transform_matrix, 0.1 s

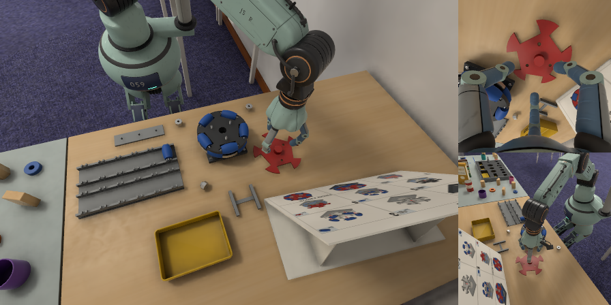R 485 417 73, 1 0 -100, 99 14 1, 70, tips 0 -44 146, 37 21 147, -37 21 147. Base. Camera 791 215 572, -49 11 -86, 17 98 3
matrix: -0.144 0.990 0.013 0.485 0.990 0.144 0.001 0.417 -0.001 0.013 -1.000 0.073; gripper: 0.070; thumb: 0.000 -0.044 0.146; index: 0.037 0.021 0.147; middle: -0.037 0.021 0.147
base: 0.000 0.000 0.000

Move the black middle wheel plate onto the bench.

matrix: -0.143 0.989 0.028 0.480 0.990 0.143 0.005 0.367 0.001 0.028 -1.000 0.104; gripper: 0.080; thumb: 0.000 -0.048 0.146; index: 0.041 0.024 0.146; middle: -0.042 0.024 0.147
